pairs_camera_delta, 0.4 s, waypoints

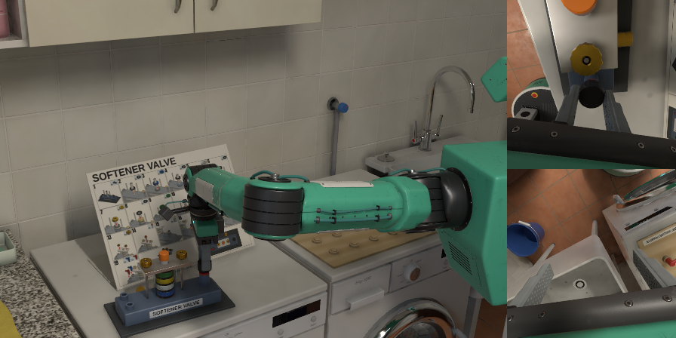R 806 -20 1882, -2 93 36, -97 8 -25, 110. L -116 219 1520, -2 93 37, -23 -37 90, 32. Base. Camera 869, 2 -93 -37

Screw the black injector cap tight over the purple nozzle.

R: position x=+0 y=+0 z=+0 rotation rx=+0.1 ry=+0.0 rz=+0.1 | L: position x=+0 y=+9 z=+4 grip=-11 | base forward=+0 left=+0 turn_left=+0.0
